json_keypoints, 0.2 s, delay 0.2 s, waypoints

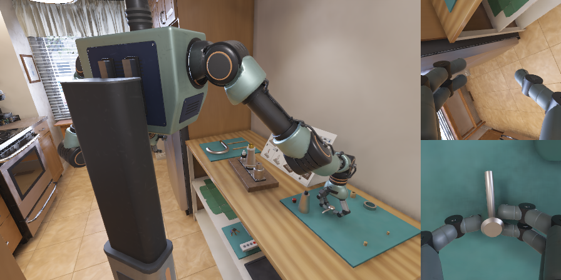R 382 -579 883, 0 0 -100, 68 74 0, 15, tips 0 -17 129, 12 15 130, -12 15 131. L 458 327 1035, 69 13 -72, -71 -8 -70, 60, tips 0 39 145, 12 -38 147, -12 -38 146. Base. Camera -434 -426 1498, 84 40 -37, 42 -91 -5
{"right": {"points": [381.8, -578.6, 1002.8, 370.2, -592.0, 882.8, 394.2, -565.9, 882.8], "thumb": [0.0, -17.4, 128.5], "index": [11.5, 15.0, 130.4], "middle": [-11.5, 15.2, 130.5]}, "left": {"points": [376.1, 311.5, 1121.2, 429.9, 323.3, 1007.4, 487.0, 329.9, 1063.3], "thumb": [0.0, 39.1, 145.3], "index": [11.5, -38.0, 146.8], "middle": [-11.5, -38.4, 146.4]}, "base": [0.0, 0.0, 0.000]}

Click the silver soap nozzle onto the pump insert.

{"right": {"points": [381.9, -578.7, 1018.8, 374.9, -586.8, 898.8, 389.5, -571.1, 898.8], "thumb": [0.0, -10.6, 125.3], "index": [11.5, 9.2, 127.4], "middle": [-11.5, 8.3, 127.3]}, "left": {"points": [376.0, 312.0, 1121.1, 429.8, 323.8, 1007.3, 486.9, 330.4, 1063.2], "thumb": [0.0, 39.5, 145.3], "index": [11.5, -39.3, 146.7], "middle": [-11.5, -39.2, 146.4]}}
